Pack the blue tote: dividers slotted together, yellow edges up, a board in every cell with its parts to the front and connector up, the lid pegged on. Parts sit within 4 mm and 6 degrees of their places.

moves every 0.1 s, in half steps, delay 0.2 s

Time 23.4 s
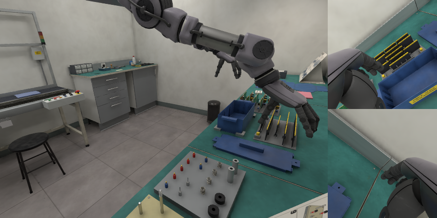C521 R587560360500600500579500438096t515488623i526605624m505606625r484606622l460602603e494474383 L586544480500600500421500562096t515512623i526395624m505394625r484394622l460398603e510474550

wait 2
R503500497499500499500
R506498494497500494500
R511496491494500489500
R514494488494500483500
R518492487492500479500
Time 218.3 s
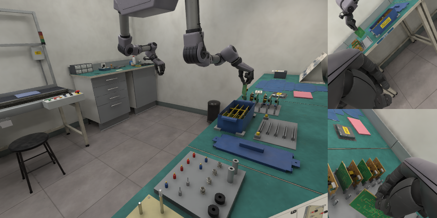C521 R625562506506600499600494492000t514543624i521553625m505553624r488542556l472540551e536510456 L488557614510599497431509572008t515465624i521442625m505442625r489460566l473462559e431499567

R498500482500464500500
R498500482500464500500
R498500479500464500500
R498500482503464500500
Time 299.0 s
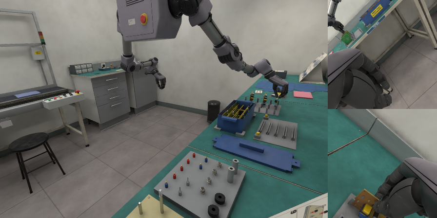C521 R681586503504600497582495443000t515539625i521554626m505553626r489540566l473538560e588515484 L489588614510599497431509572008t515465624i521442625m505442625r489460566l473462559e431530567

Rt505534480i499482490m500482489
Rr500500497
Rt505533482i498482491r500500497l500500498
R500494500l500500498
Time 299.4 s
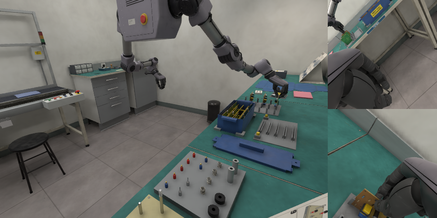C521 R681586503504600497582495443000t515542624i521552625m505552625r489540563l473538557e587515484 L488588614510599497431509572008t515465624i521442625m505442625r489460566l473462559e431530567

R499488501r500500497l500500498
R500480500r500501497l500500498
R500474500
R500470500r500501498l500501498
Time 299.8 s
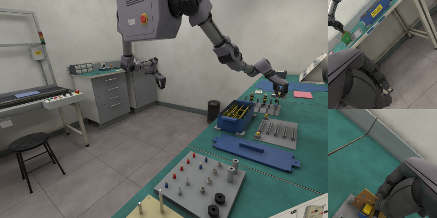C521 R681585503504600497582495443000t515542623i521552625m505552625r489540560l473538555e587516484 L488588614510599497431509572008t515465624i521442625m505442625r489460566l473462559e431530567

R500470500
R500466500r500501498l500501498
R500462500
R500454500
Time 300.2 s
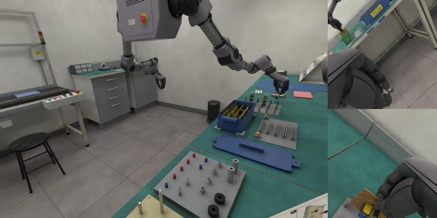C521 R681579503504600497582495443000t515542623i521552625m505552625r488541557l473539553e586518481 L488588614510599497431509572008t515465624i521442625m505442625r489460566l473462559e431530567

R499448499m500483490r500501499l500501499
R496444499
R490450496
R467464488
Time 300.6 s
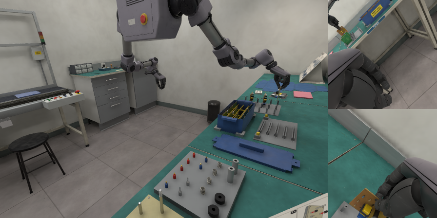C521 R680570503504600497582495443000t515542623i521552625m505551625r488542556l472539551e586519479 L488588614510599497431509572008t515465624i521442625m505442625r489460566l473462559e431530567

R443484476
R422498469499500499500
R416502469
R412504471
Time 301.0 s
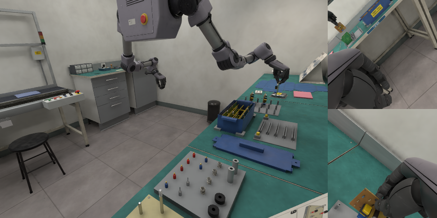C521 R674562500504600497582495443000t515542623i521552625m505551625r488543555l472540551e582524472 L489588615510599497431509572008t515465624i521442625m505442625r489460566l473462559e431530567

R412506471499500501500
R412506468
R413506467
R416504466
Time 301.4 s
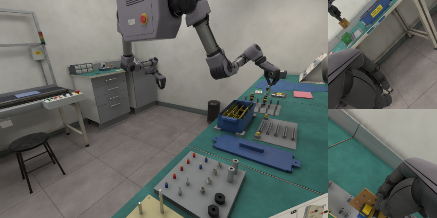C521 R657562494506600497582493443000t515542623i521552625m505551625r488543555l472540551e570533461 L488588614510599497431509572008t515465624i521442625m505442625r489460566l473462559e431530567

R414504468499500499500
R416502472
R413504469
R413504469t507533482i498481491
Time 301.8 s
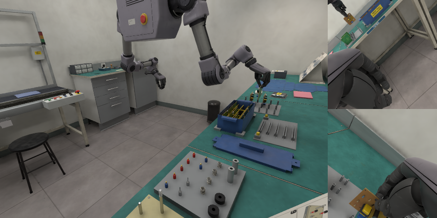C521 R639563487506600496582493443000t515542623i521552625m505551625r488543555l472540551e556538450 L488588614510599497431509572008t515465624i521442625m505442625r489460566l473462559e431530567

R413506467
R417506471
R424504472497500500500
R444502480
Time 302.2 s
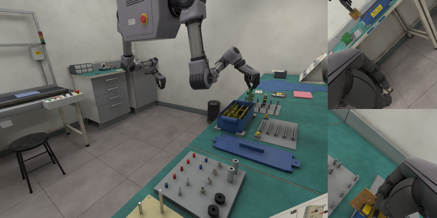C521 R621564481507600496582492443000t515542624i521553625m505551625r488543555l472540551e540540443 L488588614510599497431509572008t515465624i521442625m505442625r489460566l473462559e431530567

R466502487
R484500493
hold
hold
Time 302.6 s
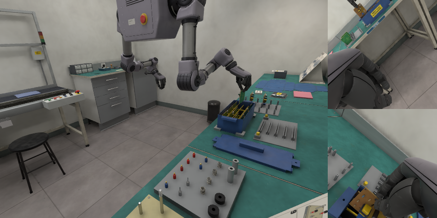C521 R609564476507600495582491443000t516542624i521553625m505551625r488543555l472540551e526540440 L488588614510599497431509572008t515465624i521442625m505442625r489460566l473462559e431530567

hold
R500504500500496500500
R500506500500490500500t505533482m500485491
R500512500497488500500
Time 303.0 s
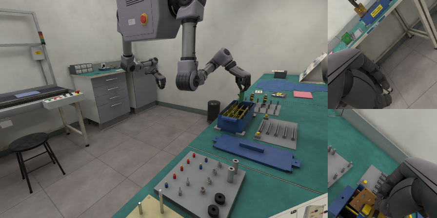C521 R608564476507600495582491443000t516542624i521553625m505551625r488543555l472540551e526539440 L488588614510599498431509572008t515465624i521442625m505442625r489460566l473462559e431530567

R500518500497488500500
R499524501
R497528500
R499530499
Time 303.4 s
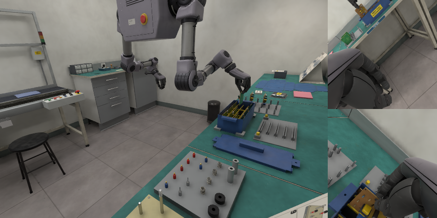C521 R608567476507600494586491450000t515542624i521553625m505551625r488543555l472540551e524539438 L488588614510599498431509572008t515465624i521442625m505442625r489460566l473462559e431530567

R500530500
R501530501
R500530500
R500528500
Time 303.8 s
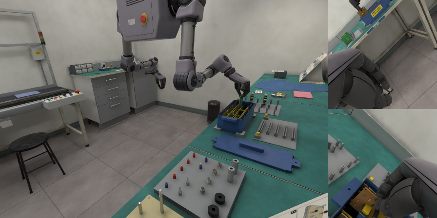C521 R608573476507600494586491450000t515542624i521553625m505551625r488543555l472540551e523539437 L488588614510599498431509572008t515465624i521442625m505442625r489460566l473462559e431530567

R500524500
R500518500
R500512500
hold
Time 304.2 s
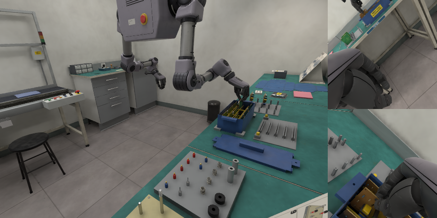C521 R608579476507600494586491450000t515542624i521553625m505551625r488543555l472540551e522538437 L488588614510599498431509572008t515465624i521442625m505442625r489460566l473462559e431530567

hold
hold
R500502500
R500504500501500501500
R501508501
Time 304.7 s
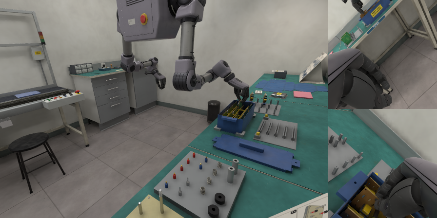C521 R608580476507600494586491450000t515542624i521553625m505551625r488543555l472540551e522538437 L488588614510599498431509572008t515465624i521442625m505442625r489460566l473462559e431530567

R501510501503500503500
R499512501503500503500
R499514501503500503500
R499516501503500503500
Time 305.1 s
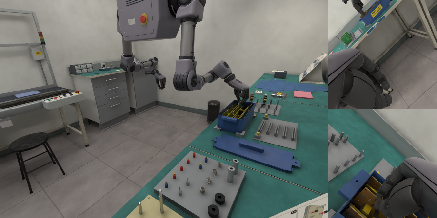C521 R608582477506600495586493450000t515542624i521553625m505551625r488543555l472540551e522538437 L488588614510599498431509572008t515465624i521442625m505442625r489460566l473462559e431530567

R500514500503500503500
R500512500502500504500
R500510500502500504500
R499508501503500503500
